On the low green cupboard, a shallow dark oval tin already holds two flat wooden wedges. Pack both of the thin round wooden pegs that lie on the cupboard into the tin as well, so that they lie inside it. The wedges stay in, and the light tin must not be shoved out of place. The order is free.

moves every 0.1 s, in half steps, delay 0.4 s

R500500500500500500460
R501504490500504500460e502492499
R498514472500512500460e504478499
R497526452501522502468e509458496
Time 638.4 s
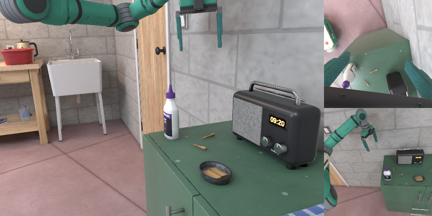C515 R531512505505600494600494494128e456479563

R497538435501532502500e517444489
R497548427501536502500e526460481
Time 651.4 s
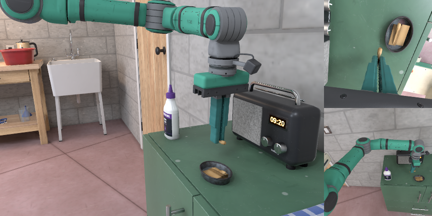C515 R532565411496600506410499457005e496483494

hold
R478508481
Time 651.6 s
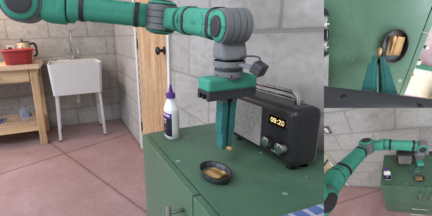C515 R534566405498600505408500460005e497484490

R458518463
R454530456
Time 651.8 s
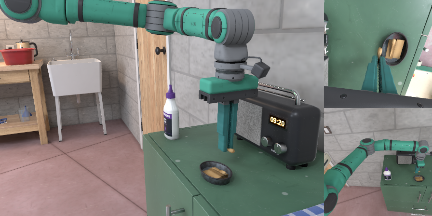C515 R535566404498600504408500461005e497484489

R463538462e500518471
R476536475
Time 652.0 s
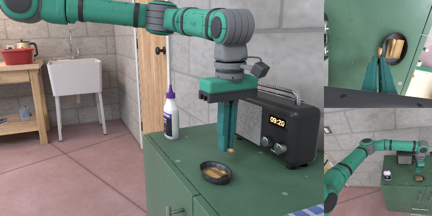C515 R534566404498600504408500461005e497485489

R492528491
R499516498
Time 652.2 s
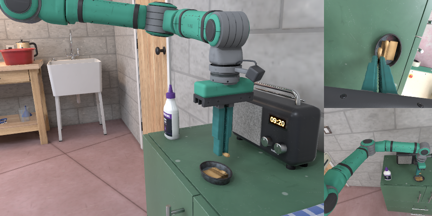C515 R530568400498600504408500461005e497486487

R500508500500500500514
R500502500500500500508
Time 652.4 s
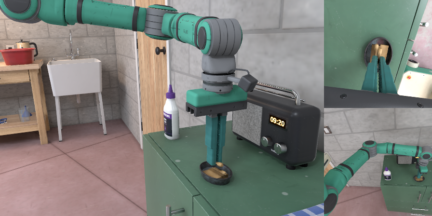C515 R525573395498600504408500461005e497489483

hold
hold
